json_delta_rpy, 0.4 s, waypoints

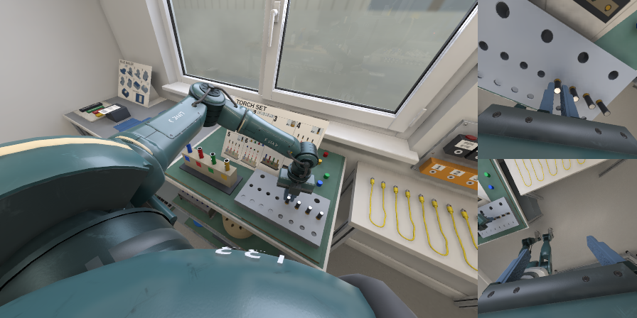R 380 -336 499, 0 0 -100, 0 -100 0, 110. L 464 103 81, -1 0 -100, 36 -93 0, 13. Base. Head 38 44. Camera 94 50 591, 57 44 -70, 61 -79 0

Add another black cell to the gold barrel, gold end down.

{"right": {"position": {"x": 0.1, "y": 0.0, "z": -0.2}}, "left": {"position": {"x": -0.3, "y": 1.8, "z": 17.3}, "rotation": {"roll": -0.1, "pitch": -0.1, "yaw": 0.0}, "grip": 0.08}, "base": {"forward": -0.5, "left": 0.2, "turn_left": 0.0}, "head": {"pan": -0.1, "tilt": 0.0}}
